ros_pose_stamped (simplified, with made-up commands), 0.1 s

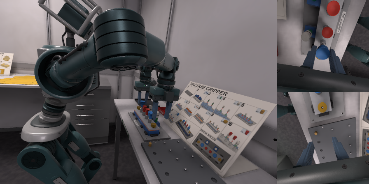R 405 -284 131, -1 0 -100, 100 1 -1, 46. L 419 -21 103, 0 1 -100, -100 1 0, 32. Base. Camera 149 -727 345, 31 92 -24, 95 -29 10
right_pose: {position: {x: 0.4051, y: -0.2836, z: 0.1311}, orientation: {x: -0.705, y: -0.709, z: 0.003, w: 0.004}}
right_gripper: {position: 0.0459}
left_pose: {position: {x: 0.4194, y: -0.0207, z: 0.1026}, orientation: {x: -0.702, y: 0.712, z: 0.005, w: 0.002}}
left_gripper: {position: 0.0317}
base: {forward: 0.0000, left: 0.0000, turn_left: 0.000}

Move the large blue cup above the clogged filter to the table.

right_pose: {position: {x: 0.4078, y: -0.2611, z: 0.1291}, orientation: {x: -0.705, y: -0.709, z: 0.003, w: 0.004}}
left_pose: {position: {x: 0.4175, y: -0.0005, z: 0.1146}, orientation: {x: -0.702, y: 0.712, z: 0.006, w: 0.002}}
left_gripper: {position: 0.0193}
base: {forward: 0.0001, left: 0.0000, turn_left: 0.000}
